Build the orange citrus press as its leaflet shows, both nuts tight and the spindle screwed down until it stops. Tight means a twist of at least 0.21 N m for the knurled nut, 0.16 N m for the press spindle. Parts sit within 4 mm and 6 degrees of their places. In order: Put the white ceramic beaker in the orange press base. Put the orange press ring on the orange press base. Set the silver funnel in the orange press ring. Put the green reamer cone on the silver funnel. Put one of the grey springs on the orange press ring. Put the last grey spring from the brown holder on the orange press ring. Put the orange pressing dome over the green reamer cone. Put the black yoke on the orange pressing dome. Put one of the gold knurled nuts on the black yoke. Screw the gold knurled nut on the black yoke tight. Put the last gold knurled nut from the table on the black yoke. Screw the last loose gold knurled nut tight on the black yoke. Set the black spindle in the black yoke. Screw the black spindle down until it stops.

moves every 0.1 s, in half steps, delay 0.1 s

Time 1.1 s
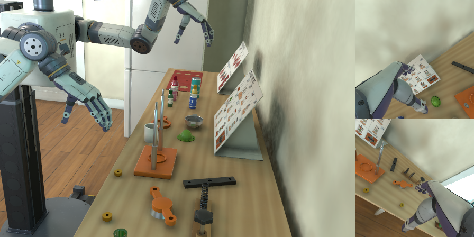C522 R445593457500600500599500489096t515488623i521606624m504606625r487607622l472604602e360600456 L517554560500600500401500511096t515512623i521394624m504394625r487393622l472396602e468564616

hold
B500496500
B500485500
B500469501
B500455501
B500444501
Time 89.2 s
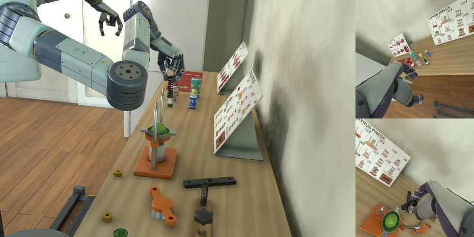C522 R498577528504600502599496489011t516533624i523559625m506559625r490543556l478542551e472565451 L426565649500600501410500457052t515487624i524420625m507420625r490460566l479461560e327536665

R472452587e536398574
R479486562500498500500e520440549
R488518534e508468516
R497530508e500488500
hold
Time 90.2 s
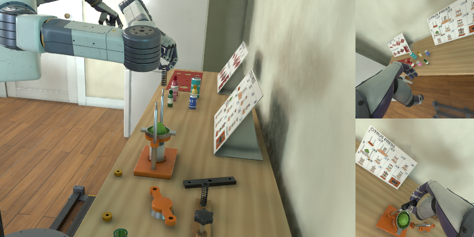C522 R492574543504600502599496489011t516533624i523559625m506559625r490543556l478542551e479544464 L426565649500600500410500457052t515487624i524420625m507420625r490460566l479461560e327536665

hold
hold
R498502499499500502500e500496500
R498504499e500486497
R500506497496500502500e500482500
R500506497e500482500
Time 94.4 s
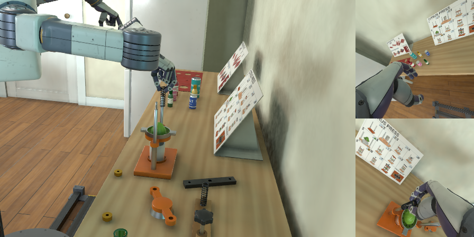C522 R492595542503600500599497489011t515533624i525558625m506558625r490543556l478542551e479545462 L427565649500600501410500457052t515487624i524420625m507420625r490460566l479461560e327536665

R500562500
R500558500
R500548500
R500536500
R500526500
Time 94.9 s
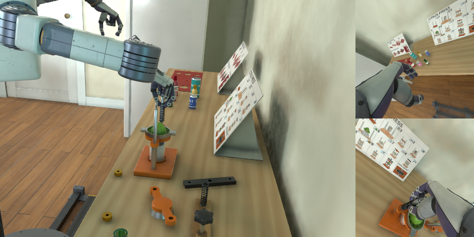C522 R492609542503600500599497489011t516533624i525558625m506558625r490543556l478542551e478552462 L427565649500600501410500457052t515487624i524420625m507420625r490460566l479461560e327536665

R500516500
R500508500
hold
hold
Rt501518494i498492497m500492496
Rt500507498i499497499m500497499
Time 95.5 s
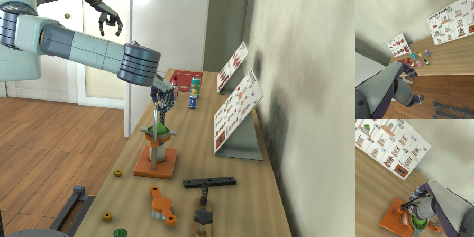C522 R493612542503600500599497489011t516533624i525558625m506558625r490543556l478542551e478554463 L426565649500600501410500457052t515487624i524420625m507420625r490460566l479461560e327536665

R498498499t500499500i500501500m500501500
R498492499t500497500i500503500m500503500
R500476500t500495500i500505500m500505500
R502458501t500485500i501517500m500516500r500500503l500499501
R502434501i500516500m500516500r500500504l501498505
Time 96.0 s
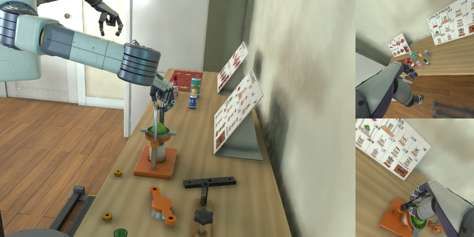C522 R492611542503600500599497489017t515529624i525561625m506562625r490543556l478542551e478554462 L427565649500600501410500457052t515487624i524420625m507420625r490460566l479461560e327536665

R502414501t500490500i499512500m500511500r500499503l500498504
R502402497r500498506l501498504e504454498
R504408488r500499504l501499504e501450488
R516446457m501500500
R530492422t500501500r500500502l500501503
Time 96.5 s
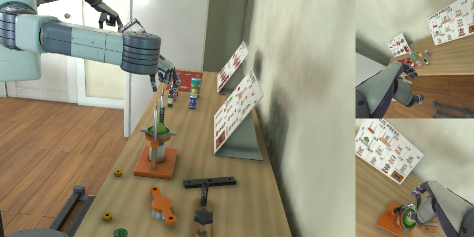C522 R493592542503600500599497489046t515516624i524577625m506577625r490541563l479539556e479545461 L426565649500600501410500457052t515487624i524420625m507420625r490460566l479461560e327536665

R542532398500502503500l500500502
R547552392
R548556390r500499501e445508396
R548554390
R549554391500500500500
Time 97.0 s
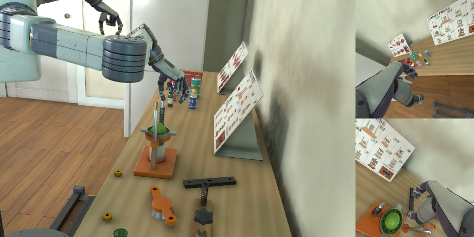C522 R502597520502600500599498489045t515517624i524577625m507576625r490541565l478539559e470546440 L427565649500600501410500457052t515487624i524420625m507420625r490460566l479461560e327536665

R549558391
R548558390
R547556392500500500500
R545552393
R547550395
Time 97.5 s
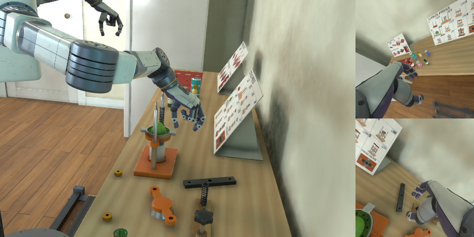C522 R514610495501600500599499489045t515517624i524577625m507576625r490540566l479539560e456547421 L427565649500600500410500457052t515487624i524420625m507420625r490460566l479461560e327536665

R547550395500500500500
R547552395
R542554398
R537554407500502500500
R525554433
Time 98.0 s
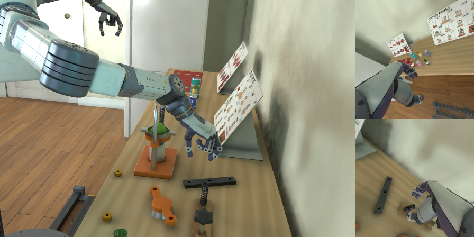C522 R525622471500600500599500489045t515517624i524577625m507576625r490540566l479539560e448547414 L426565649500600500410500457052t515487624i524420625m507420625r490460566l479461560e327536665

R513548464500500500500
R503532487
hold
hold
hold
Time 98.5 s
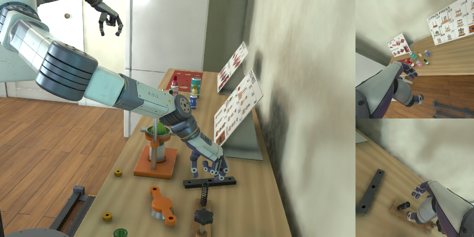C522 R528632461500600500599500489045t515517624i524577625m507576625r490540566l479539560e447548414 L427565649500600501410500457052t515487624i524420625m507420625r490460566l479461560e327536665

hold
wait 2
R502520504e509502507
R502538507e519506515
R502550507
R502544504
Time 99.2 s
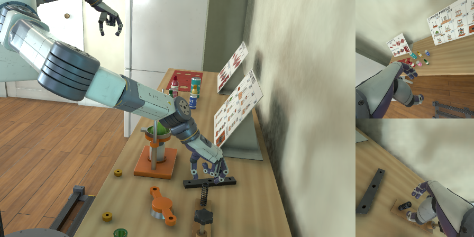C522 R529635462500600500599500489045t515517624i524577625m507576625r490540566l479539560e449548415 L426565649500600501410500457052t515487624i524420625m507420625r490460566l479461560e327536665

R499530502
hold
hold
hold
hold
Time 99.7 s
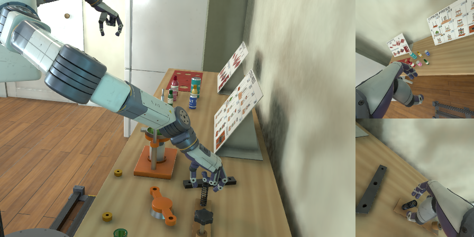C522 R529641462500600500599500489045t515517624i524577625m507576625r490540566l479539560e451550417 L426565649500600501410500457052t515487624i524420625m507420625r490460566l479461560e327536665

Rt500505500i500495500m500495500
hold
Rt500505500i500495500m500495500
Rt500504500i500495500m500495500
Rt499504500i500495500m500495500
